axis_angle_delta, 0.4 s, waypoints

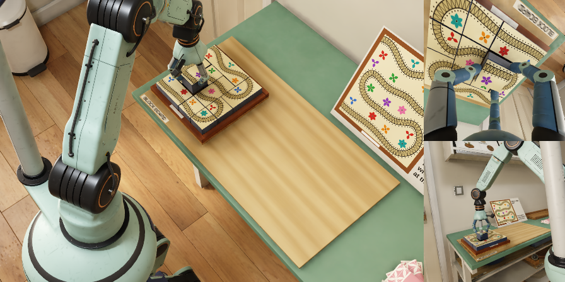R 414 219 103, 0 1 -100, 1 100 1, 59, tips 0 -34 146, 33 20 146, -33 20 146. Base. Camera -105 -651 1345, 28 45 -85, 78 -62 -7

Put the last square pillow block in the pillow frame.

position: 0.0 0.0 -0.3; rotation: 0.35 -0.48 -0.80 0.1; gripper: 4.4; thumb: 0.0 0.6 -0.2; index: -2.0 -0.5 -0.5; middle: 2.0 -0.6 -0.6
base: 0.0 0.0 0.0
